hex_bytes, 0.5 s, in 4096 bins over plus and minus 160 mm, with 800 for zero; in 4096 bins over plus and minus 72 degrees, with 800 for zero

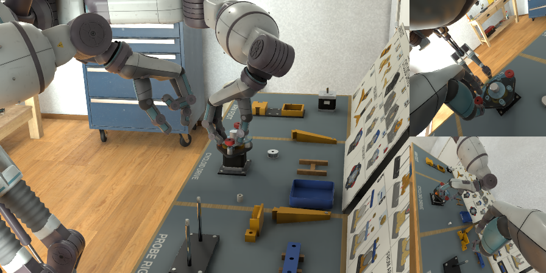R -78 437 1178, 29 95 -14, 86 -19 48, 10, tips 21 36 153, 24 79 155, 9 55 93. L 42 576 1427, -1 100 -2, 91 0 -42, 27, tips 22 -34 153, 34 -81 155, 9 -82 154. Base. Camera 691, -1 37 93, 100 4 0

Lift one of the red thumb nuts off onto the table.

800800800800800800E9580080080080080080080080080080B80882F801803ACADB480A7D87FE80185E80180084B805800800800
